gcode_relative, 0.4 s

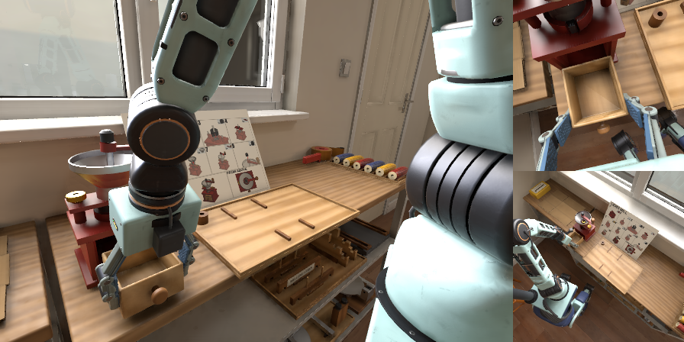R 412 110 51, 32 -10 -94, -28 -96 0, 96. Base. Camera 101 312 358, 49 -81 -32, -84 -53 5

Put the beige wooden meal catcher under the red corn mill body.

G91 G1 X4.4 Y-0.6 Z-2.3 A0.0 B0.0 C0.3 S86.3
